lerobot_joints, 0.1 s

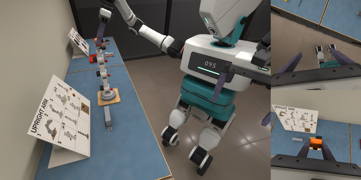R joints 154 72 -108 87 90 -115 38, 408 -527 423, 36 -20 -91, -49 -87 -1, 45. L joints 131 42 -90 108 -52 106 -109, 342 171 341, 0 0 -100, 0 -100 0, 128. Torso joints 303. Base. Camera 770 164 654, -53 -58 -62, -72 69 -3
{"right_j1.pos": 153.8, "right_j2.pos": 71.8, "right_j3.pos": -108.2, "right_j4.pos": 86.9, "right_j5.pos": 89.6, "right_j6.pos": -115.0, "right_j7.pos": 37.9, "right_grip.pos": 35, "left_j1.pos": 130.9, "left_j2.pos": 42.5, "left_j3.pos": -90.1, "left_j4.pos": 107.8, "left_j5.pos": -51.8, "left_j6.pos": 105.7, "left_j7.pos": -109.2, "left_grip.pos": 100, "t1.pos": 303.5, "forward.pos": 0.0, "left.pos": 0.0, "turn_left.pos": 0.0}

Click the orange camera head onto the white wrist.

{"right_j1.pos": 154.0, "right_j2.pos": 73.6, "right_j3.pos": -109.4, "right_j4.pos": 86.9, "right_j5.pos": 87.7, "right_j6.pos": -114.2, "right_j7.pos": 35.6, "right_grip.pos": 28, "left_j1.pos": 131.0, "left_j2.pos": 42.5, "left_j3.pos": -90.1, "left_j4.pos": 107.8, "left_j5.pos": -51.8, "left_j6.pos": 105.8, "left_j7.pos": -109.2, "left_grip.pos": 100, "t1.pos": 303.2, "forward.pos": -0.1, "left.pos": 0.0, "turn_left.pos": 0.0}
